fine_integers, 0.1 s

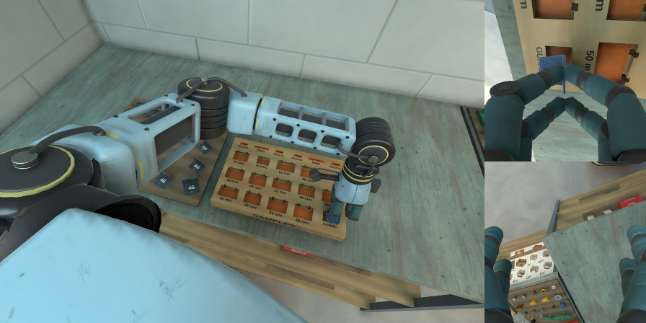R 332 -372 323, 0 0 -100, 0 100 0, 112, tips 19 -66 131, 19 66 131, -19 66 131, -19 -66 131. L 428 -27 67, -10 -15 -98, 93 34 -14, 0, tips 19 5 130, 19 -7 131, -19 -5 130, -19 5 130. Base. Head 36 56. Camera 111 40 601, 45 33 -83, 59 -81 0
33217,-37195,32264,-5,-31393,3,11170,1857,-6588,13114,1857,6572,13120,-1857,6571,13121,-1857,-6572,13120,42806,-2652,6744,17759,25688,-2790,0,1858,532,13043,1857,-693,13056,-1857,-535,13003,-1857,530,13003,0,0,0,6282,9763

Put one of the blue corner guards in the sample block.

33218,-37178,32272,-5,-31389,26,11170,1857,-6583,13117,1857,6567,13123,-1857,6567,13123,-1857,-6567,13123,42826,-2557,6644,17821,25658,-2792,0,1858,-625,12450,1857,1193,12060,-1857,1135,12047,-1857,-1140,12047,-5,9,-3,6277,9763
